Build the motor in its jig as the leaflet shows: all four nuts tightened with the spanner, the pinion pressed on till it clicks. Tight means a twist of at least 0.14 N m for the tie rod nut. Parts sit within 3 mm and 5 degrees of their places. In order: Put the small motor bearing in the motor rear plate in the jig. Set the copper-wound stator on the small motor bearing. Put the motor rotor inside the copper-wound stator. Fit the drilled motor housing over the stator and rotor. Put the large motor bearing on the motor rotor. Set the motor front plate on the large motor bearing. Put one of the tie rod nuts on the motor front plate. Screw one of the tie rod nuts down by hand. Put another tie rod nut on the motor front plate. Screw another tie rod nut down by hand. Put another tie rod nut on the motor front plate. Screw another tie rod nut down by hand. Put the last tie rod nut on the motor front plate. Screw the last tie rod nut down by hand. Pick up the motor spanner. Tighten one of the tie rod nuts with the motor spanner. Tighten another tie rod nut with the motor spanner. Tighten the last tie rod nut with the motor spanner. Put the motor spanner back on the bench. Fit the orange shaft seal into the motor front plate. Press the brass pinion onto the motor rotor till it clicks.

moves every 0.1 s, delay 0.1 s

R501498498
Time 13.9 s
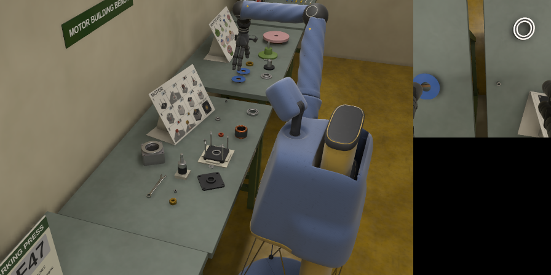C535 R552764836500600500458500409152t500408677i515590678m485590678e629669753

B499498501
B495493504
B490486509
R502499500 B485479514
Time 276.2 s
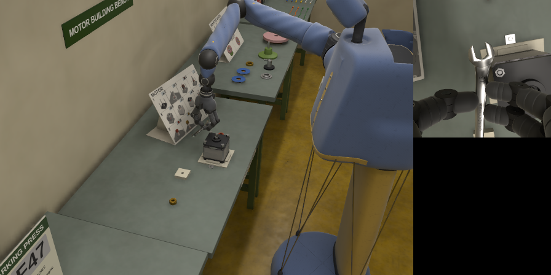C535 R496791700495600499580503440006t500484659i515513660m485513660e542669794

R493505496501536502500e491491485
R495503496501531502500e492499489
R496503497501527501500e493506492
R496503498501523501500e493508492
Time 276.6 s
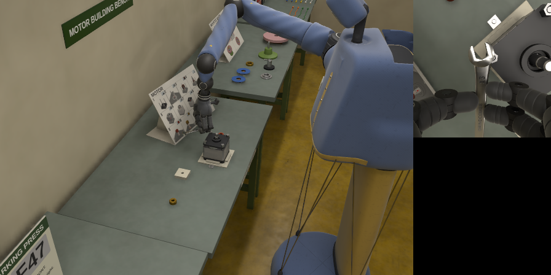C535 R493794699493600504540506409006t500484659i515513660m485513660e538667788

R496502498501519501500e494505493
R498502497501514501500e495497492
R499503498501510500500e496488490
R500502498500506500500
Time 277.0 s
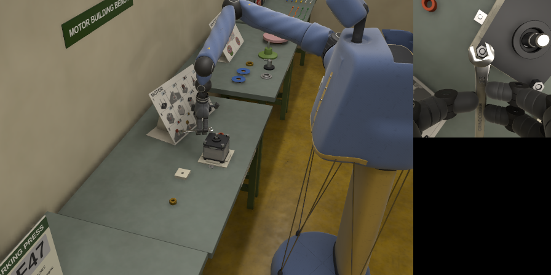C535 R491796699494600507515508401006t500484659i515513660m485513660e535668785

R500499499
hold
hold
hold
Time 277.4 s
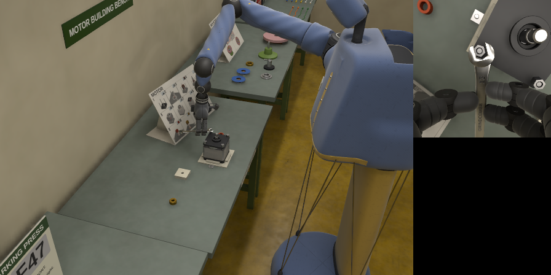C535 R491796699494600507511508401006t500484659i515513660m485513660e535666783

R501500498501499500500
R501501498501498500500
R501503498
R501503499
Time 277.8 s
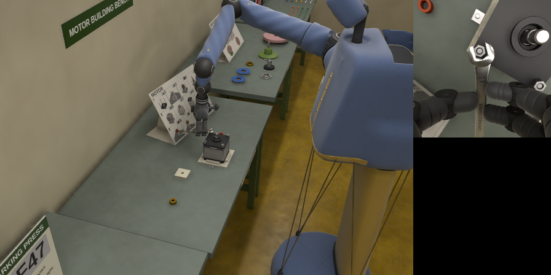C535 R491797699494600508513508401006t500484659i515513660m485513660e534666782

R501501500
R500499500e501499502
R500498501498500500500
R500499501496500499500
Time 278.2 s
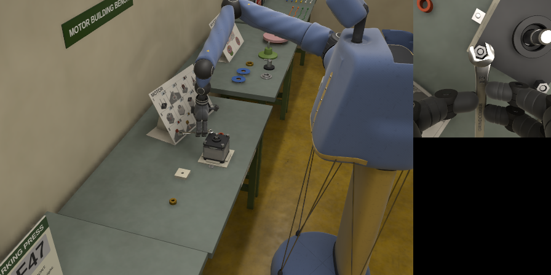C535 R491798699494600508513508401006t500484659i515513660m485513660e534666782

R500501501494500497500
R500502500491500496500
R500503500492500497500
R501504500494500498500
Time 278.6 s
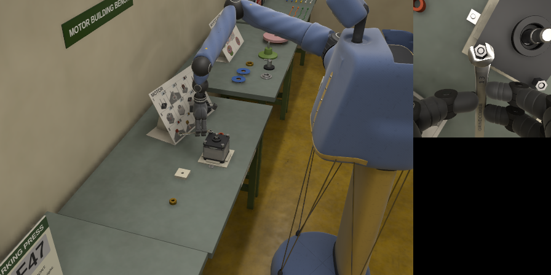C535 R491799700499600497513497401006t500484659i515513660m485513661e538669789

hold
hold
hold
hold
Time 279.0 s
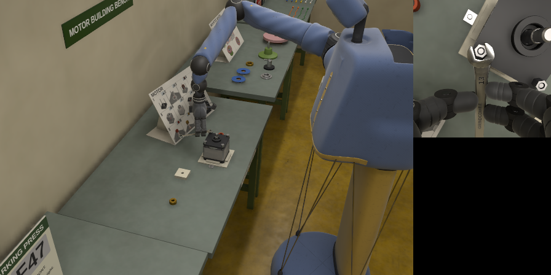C535 R491800699500600493513493401006t500484659i515513660m485513660e539671792

R501495499501500501500
R501490499503500502500
R501490498505500503500
R502492497507500503500
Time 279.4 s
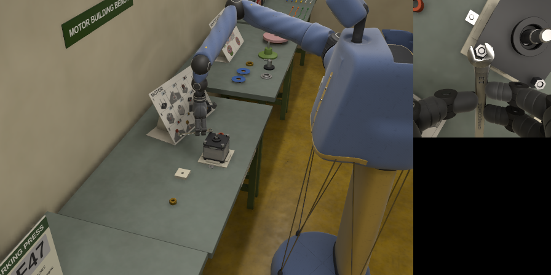C535 R490798700499600496513496401006t500484659i515512660m485513660e539670791

R503494496509500504500
R502495496509500504500
R501497497e493494487
R501498498e497496493
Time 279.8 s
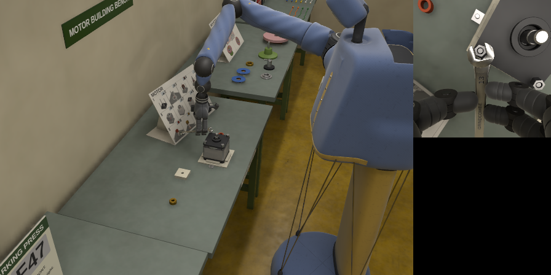C535 R491796699494600507513508401006t500484659i515512660m485513660e535666784

Re500500500
hold
hold
R501501498
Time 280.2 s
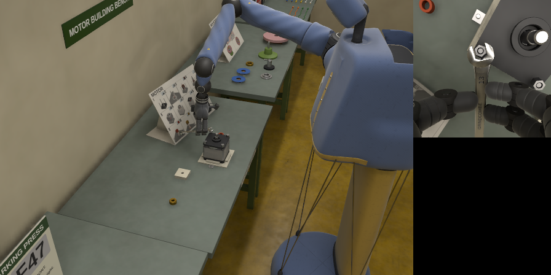C535 R491796699494600507513508401006t500484659i515512660m485513660e535664782

R501503498
R501504498
R501504499
R501504499
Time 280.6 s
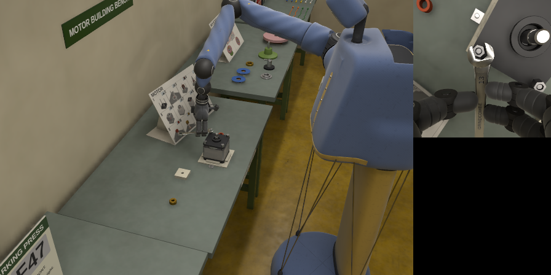C535 R491797698494600507513508401006t500484659i515512660m485513660e534666782

R500502499501500501500
R500500500
R500499500499500500500
R500499501497500499500
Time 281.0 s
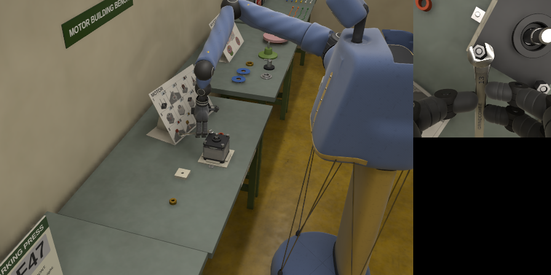C535 R491799699493599508513509401006t500484659i515512660m485513660e534667781

R500500502495500498500
R500501501492500497500
R500502500491500496500
R501503499493499497500
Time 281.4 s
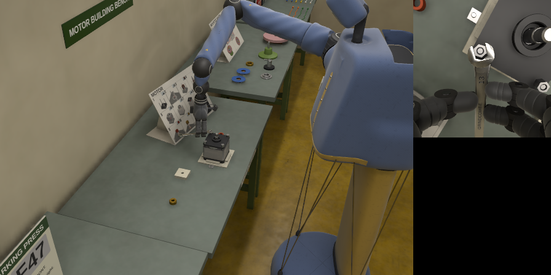C535 R490800699497600499513499401006t500484659i515513660m485513660e537669787

R501503498496499498500
hold
R501499499499500500500
hold
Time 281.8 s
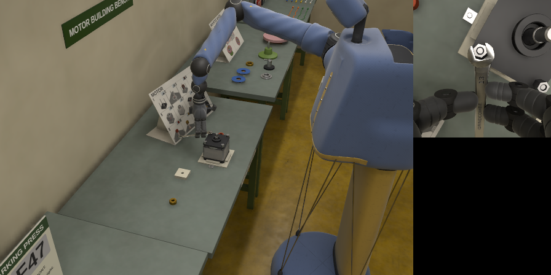C535 R490801699500600494514494401006t500484659i515512660m485513660e539672791

hold
R500499504500510500500
R499499509500521500500e506504509
R500498514500529500500e510504514
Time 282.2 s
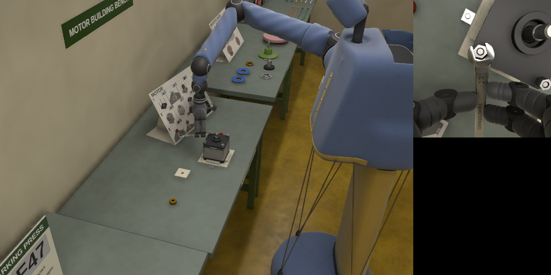C535 R490801700499600493504494400006t500484659i515513660m485513660e540673792

R502498516500532501500
R504499515500530500500
R504499512500524500500
R504499507500516500500
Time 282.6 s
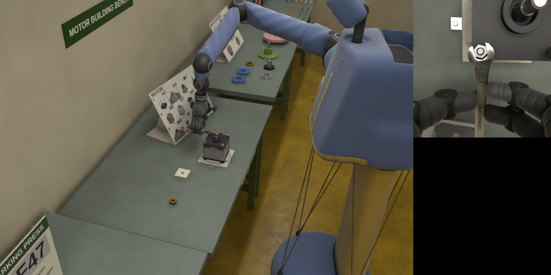C535 R491801707496600494461493408006t500484659i515513660m485513660e544675798

R503498504500510500500
hold
R501498500501501500500
hold
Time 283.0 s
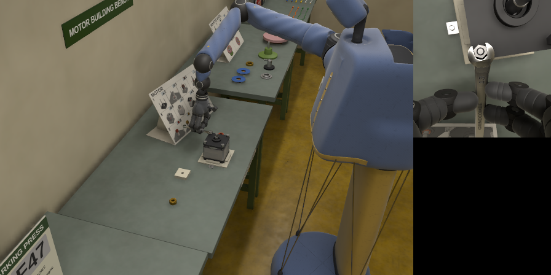C535 R492801709496600495449493414006t500484659i515513660m485513660e546677801

hold
R503499503500507500500e504500505
R504499506500513500500
R504498505500512500500
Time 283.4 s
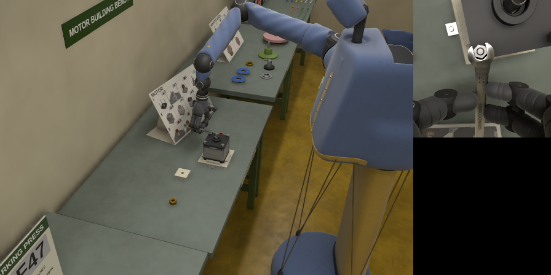C535 R492801709495600495443493418006t500484659i515513660m485513660e546676801

R504499504500508500500
R503499502
hold
hold
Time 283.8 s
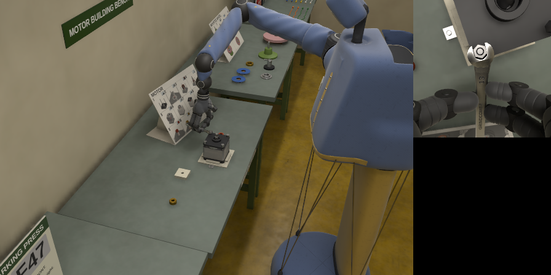C535 R493801711495600495435493424006t500484659i515513660m485513660e547677802

R500498498501496501500
R498498497501493501500
R497498497500494500500
R495498499
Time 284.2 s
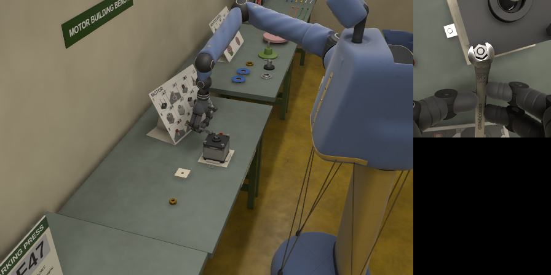C535 R492801710495600495440493421006t500484659i515513660m485513660e547677802

R492498502
R491496503
R493492502
R496488500501499500500
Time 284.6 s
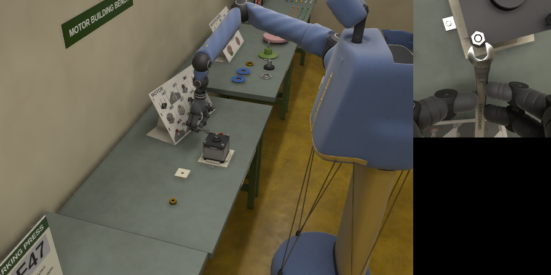C535 R489801711495600495441493420006t500484659i515513660m485513660e546677801

R496485495501495500500e497490495
R494485490501490500500e495489493
R490490481501483500500e487492483
R486497472501476500500e481495476
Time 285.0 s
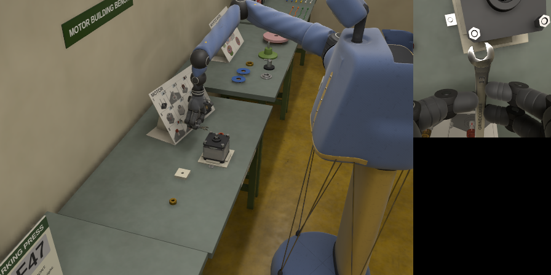C535 R486795709496600495449494414006t500484659i515513660m485513660e545673799

R480506464501472500500e474500466
R476512457501470500500e469503457
R473517452501468500500e466507449
R471520449501467500500e466510444
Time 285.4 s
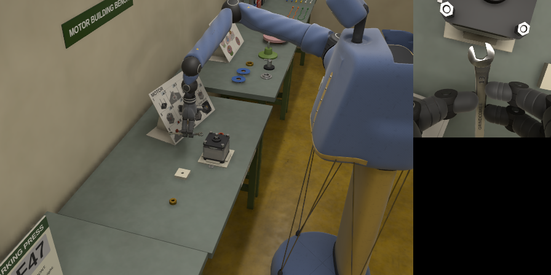C535 R477799693499600495490495401006t500484659i515513660m485513660e534672784

R472521449501468500500e469510442
R473520449500468501500t500511492i500491495m500490495e472510440
R474518453500470501500e477508443
R475517456500472501500e480508443
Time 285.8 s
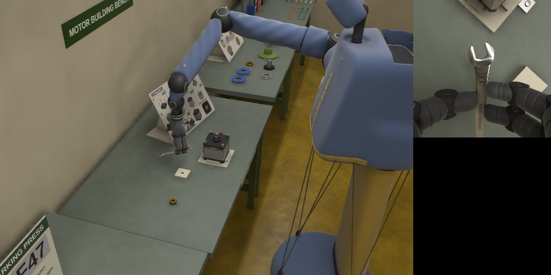C535 R464809672502600496537496407006t500484659i515513660m485513660e521675759

R477516459501474502500
R479515461501476502500
R481514465500478501500
R482513468500480501500
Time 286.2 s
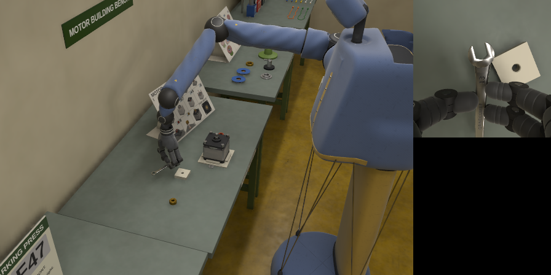C535 R454816655503600498569496427006t500484659i515513660m485513660e513677735

R484511472500482502500
R486510473500483502500
R488509477500486501500
R490509480500488501500e498509468
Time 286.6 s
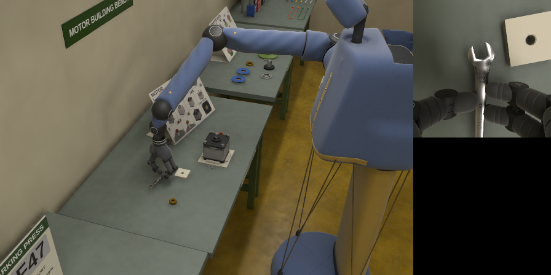C535 R447821643503600499586497449006t500484659i515513660m485513660e511681718

R492509484500490501500e499508472
R494508487500492501500
R496508493
R499507496500498501500e499515496
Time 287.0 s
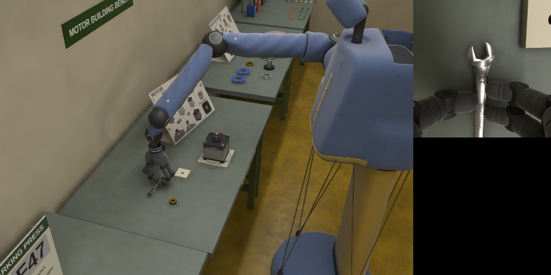C535 R444826637503600499592497461006t500484659i515513661m485513660e510684706

R500504499
hold
hold
hold
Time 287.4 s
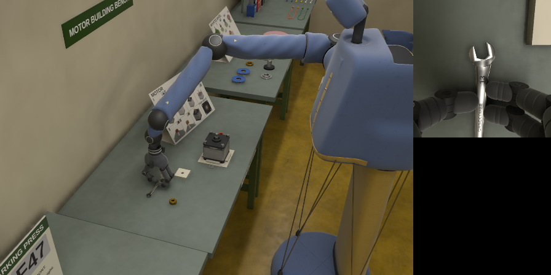C535 R443827636502600499592497462006t500484658i515513661m485513660e510687706

Rt500505497i500495498m500495498
Rt500501500i500499500m500499500
R501498499t500498500i500502500m500502500
R501496500t500497500i500503500m500503500
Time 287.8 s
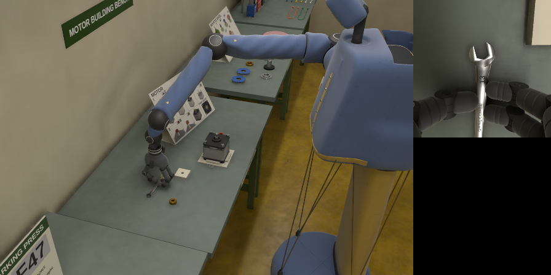C535 R443827636502600499592497461006t500484659i515513661m485513661e510687706

R502486501t500496500i500505500m500505500
R505476504t500491500i500510500m500510500
R513470514t500493500
R522470526500499500500i500506499
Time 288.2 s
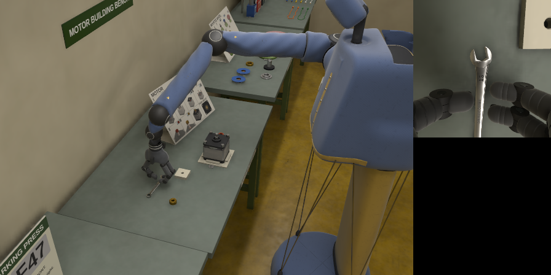C535 R445821638502600499592498462020t500477659i515520661m485520660e510683708

R529470538501499500500
R533470543501499500500
R535470544500499500500e513471553
R536470545e516471552
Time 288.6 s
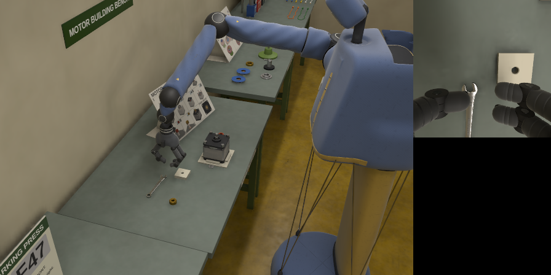C535 R457808654500600500593500463027t500474659i515524660m485524660e513670729

R536470545501500500500e519473551
R536472545501499500500e521476550
R537475547e524477551
R538479548e526481551
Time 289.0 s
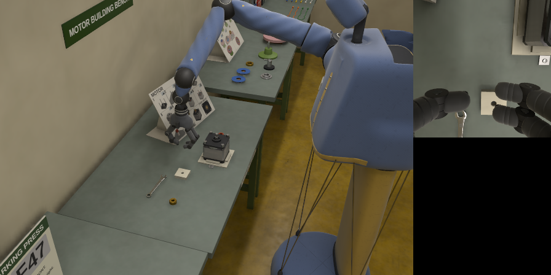C535 R472796674498600500593501464027t500474659i515524660m485524660e522657752

R539485549501499499500e527487550
R539489549e529490549
R540494550501499500500e531493549
R539498550e532497548
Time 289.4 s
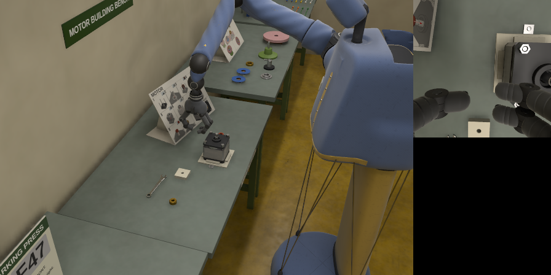C535 R488790695498600500594502465027t500474659i515524660m485524660e534649774

R539502550e533501547
R538506547501499500500e534508548
R534517542e530530549
R529527537e526547547
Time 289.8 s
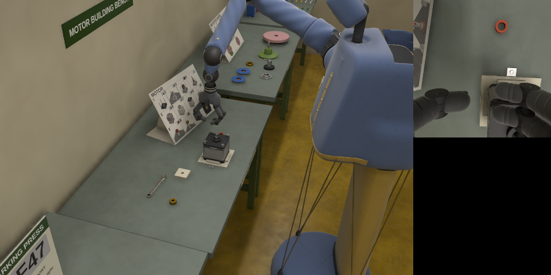C535 R504793716497600501594503466027t500474659i515524660m485524660e549649795

R525534533e523550540
R521534528501500500500e519540529
R519532522e520540528
R517528519501499501500e518537522
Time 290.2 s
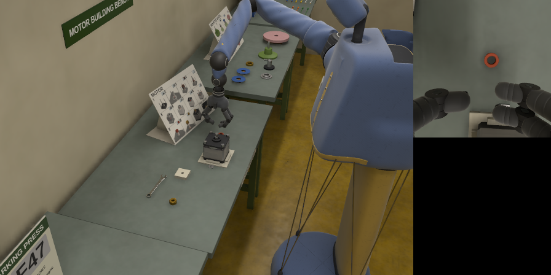C535 R514807730497600501594503467027t500474659i515524660m485524660e559667812

R514525515
R509522510
R504518505
R502514501
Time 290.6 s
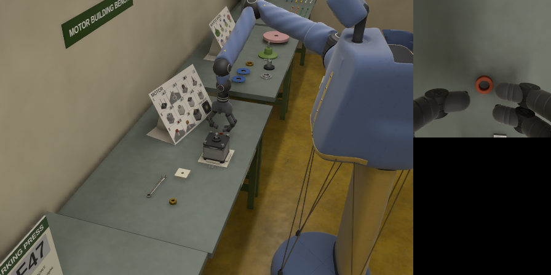C535 R519818736497600501595504467027t500474659i515524660m485524660e565679819

R501507499
hold
hold
hold
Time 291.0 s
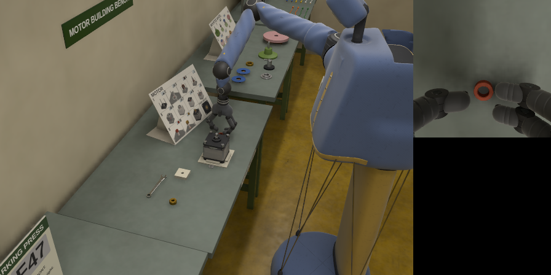C535 R519821737497600502594504467027t500474659i515524660m485524660e564682819

R501499499
R501501499
R502505499
R502507499
R502507499
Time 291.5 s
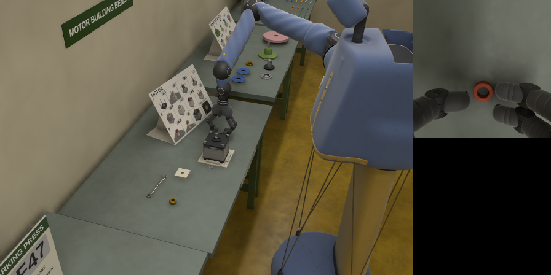C535 R519822737497600501594504467027t500474659i515524660m485524660e564683819

R501506499
R501504499
R501502499
hold
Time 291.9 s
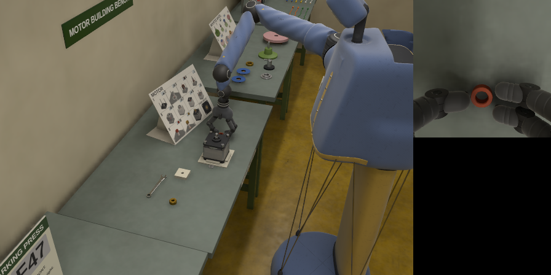C535 R519825737497600501594504467027t500474659i515524660m485524660e564685819

hold
hold
Rt500506500i500495500m500494500
hold
Rt500505500i500495500m500494500
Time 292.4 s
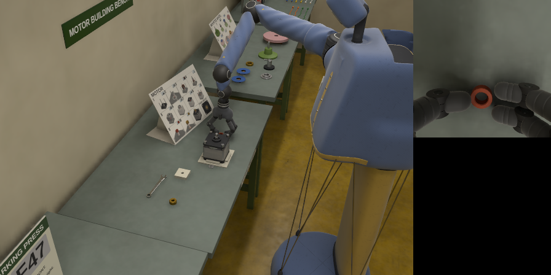C535 R519826737497600501594504467022t500477659i515522660m485521661e564685819

Rt500503500i500495500m500494500
Rt500498500i500499500m500499500
Rt500500498i500499499m500499498
Rt500503497i500498498m500498498
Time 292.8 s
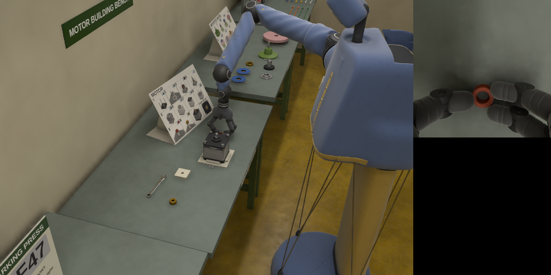C535 R519826737497600501594504467017t500479659i515519660m485517661e564685819

Ri500497498m500497498
R500494498
R500486496t500505498i500496498m500495498
R500478491e499487498
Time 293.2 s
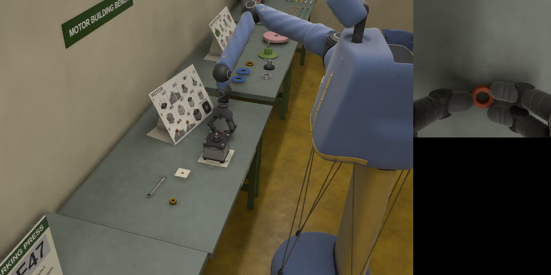C535 R519825736497600501594504467016t500479658i515519660m485517660e564685819

R498473483e494484494
R497469474i500496499e486483486
R495465467e482481482
R494462462e480478479
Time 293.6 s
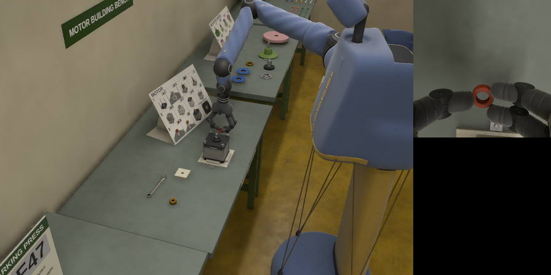C535 R518813728496600501594504467016t500479659i515518660m485517660e561678815

R494460460e480476477
R495461460e480477475
R495466462e481480475
R495470464e482482475
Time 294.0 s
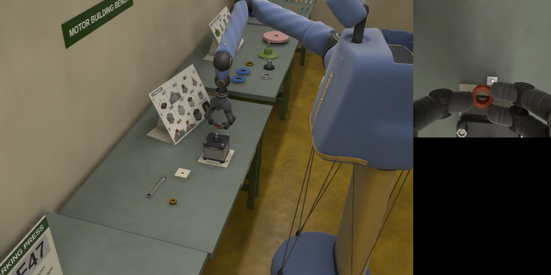C535 R516799714496600502594504467016t500479659i515518660m485517660e551667804

R495474465e484485478
R496479468e485489478
R496484471e486492479
R497491474e487496481
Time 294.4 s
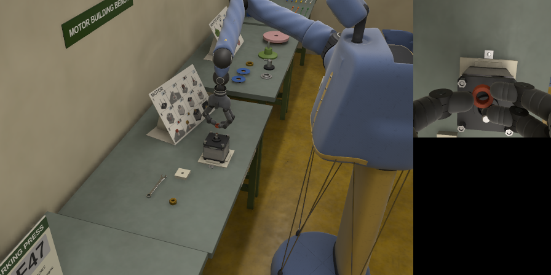C535 R513787698496600502594504467016t500479659i515518660m485517660e544660793

R497498476e487501483
R498503481
R499506487
R500505493
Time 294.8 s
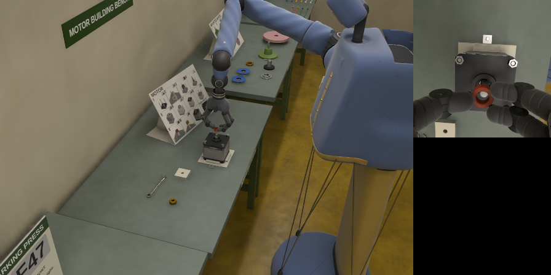C535 R512787689497600502594504467016t500479659i515518660m485517660e538659785

hold
hold
hold
hold
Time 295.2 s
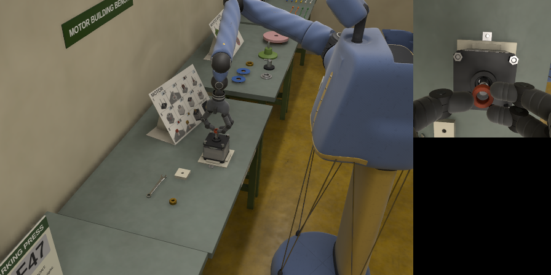C535 R511788688496600502594504467016t500479659i515518660m485517660e536660783

R501502498502500499500
R501505497503501499500i500496498m500496499
R501508497503501499500
R501509498
